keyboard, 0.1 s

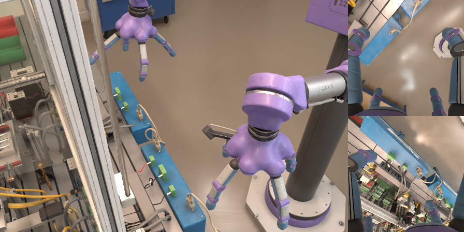R -151 766 1036, -16 99 -7, 38 0 -93, 164, tips 0 -94 179, 146 0 157, 0 90 179, -146 0 157. L 171 716 490, 2 100 -1, -44 2 90, 195, tips 0 110 179, 110 0 179, 0 -110 179, -110 0 179. Camera 986, -1 71 71, 100 1 0

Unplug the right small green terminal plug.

R> a9 f13 s7 j2 x16 thumb 0 3 0 middle 0 -5 0 L> d13 f2 s17 q1
